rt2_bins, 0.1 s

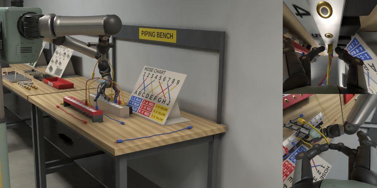R 549 42 336, 29 71 -64, 24 59 77, 0, tips 0 -11 129, 23 77 145, 0 4 131, -23 86 142. L 598 26 79, -11 -63 -77, 99 -13 -3, 27, tips 0 23 144, 23 -98 134, 0 -21 146, -23 -96 134. Base. Camera -489 -2064 608, 52 83 -21, 85 -53 0

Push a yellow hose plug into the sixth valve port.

0 128 128 128 128 128 128 255 128 128 128 128 128 128 128 128 128 128 128 128 128 128 128 128 128 128 199 128 128 128 128 127 127 128 128 128 128 128 128 128 128 128
